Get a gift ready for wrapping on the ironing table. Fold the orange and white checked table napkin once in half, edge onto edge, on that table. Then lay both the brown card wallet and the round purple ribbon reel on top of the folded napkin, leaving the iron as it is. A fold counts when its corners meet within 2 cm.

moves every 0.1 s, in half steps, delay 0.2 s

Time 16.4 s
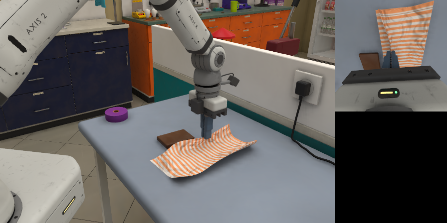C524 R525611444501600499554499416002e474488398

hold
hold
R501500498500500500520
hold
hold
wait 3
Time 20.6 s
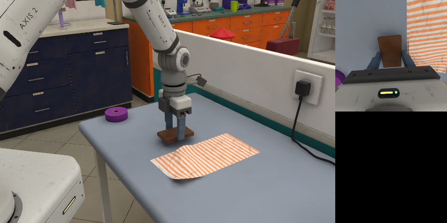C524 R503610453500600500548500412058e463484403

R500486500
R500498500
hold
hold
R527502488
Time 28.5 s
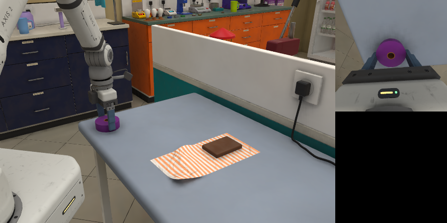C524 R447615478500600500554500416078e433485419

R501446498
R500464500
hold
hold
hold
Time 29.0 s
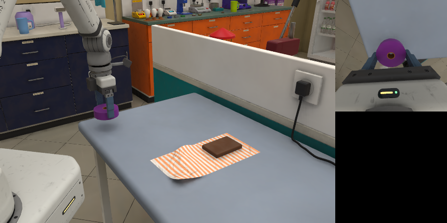C524 R447605478500600500554500416078e432480414

hold
R523500480
R548502458
R572502436
R582502428
R585502425
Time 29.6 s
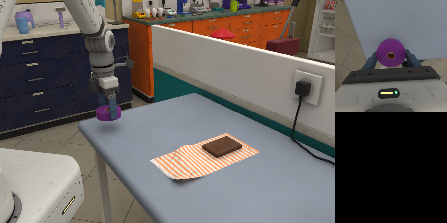C524 R453605473500600500554500416078e437478411

R587502421
R589502422
R589502422
R589504422
R590504420
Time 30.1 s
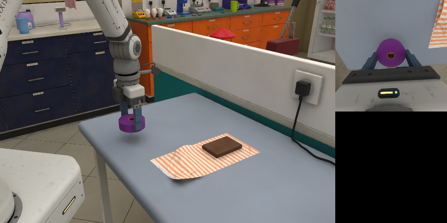C524 R475606454500600500554501416078e448474401

R589502422
R587502421
R586502423
R585504427
R569522442
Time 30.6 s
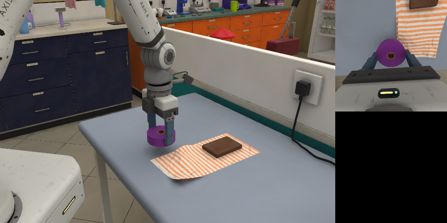C524 R497607434499600500554501416078e460474391

R547540460
R523546480
R508538493498500499521
R501522498
hold
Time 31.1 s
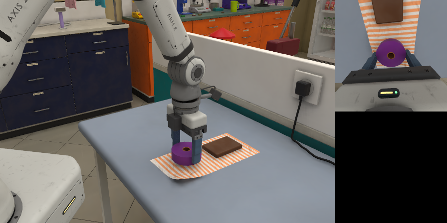C524 R509614423500600500554500416078e470479390

hold
hold
hold
hold
hold
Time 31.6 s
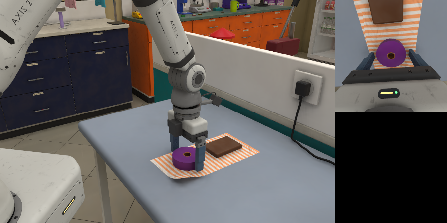C524 R509616423500600500554500416099e470479390

R498474499
R498446499500500500511
R493420497
R485412491
R469412481
R458418472
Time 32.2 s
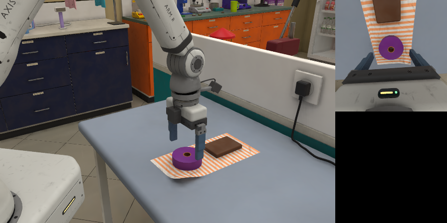C524 R508603423500600500554500416110e463472384

R454430470
R459442474
R467456480
R476468485
R486482491
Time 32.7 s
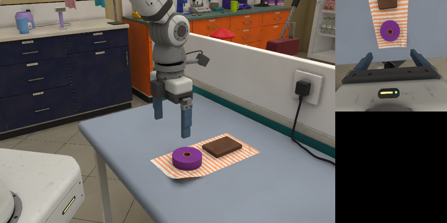C524 R498586416500600500554500416110e449461373

hold
hold
hold
hold
hold
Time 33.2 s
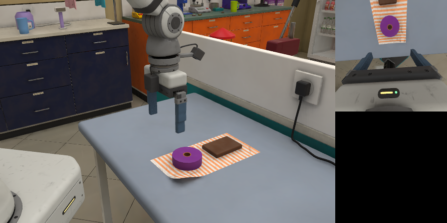C524 R497584415500600500554500416110e447459371

hold
hold
hold
hold
hold
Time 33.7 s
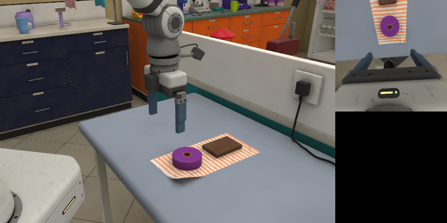C524 R497584415500600500554500416110e447459372

hold
hold
hold
hold
hold
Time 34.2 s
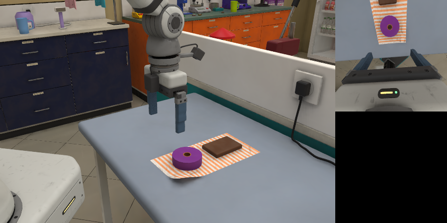C524 R497584415500600500554500416110e447459372

done
